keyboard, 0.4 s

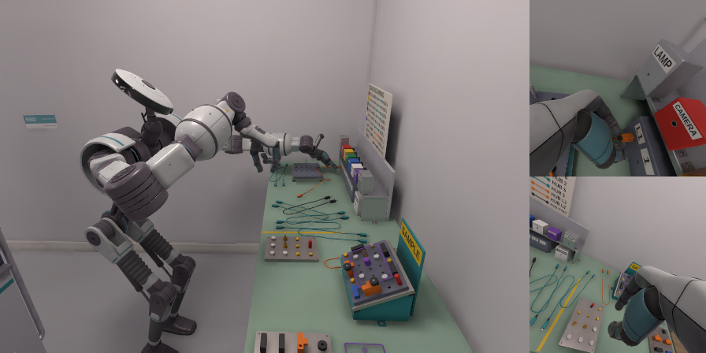R -9 424 1059, 0 100 0, 97 0 -26, 13, tips 22 35 153, 23 81 155, 8 54 93. L 408 733 1822, 73 63 -29, -6 -35 -93, 11, tips 21 -36 153, 23 -81 155, 9 -54 92. Base. Camera 786, -1 40 92, 100 4 0

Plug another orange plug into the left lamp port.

L> a30 r31 w1 i1 e5 j1
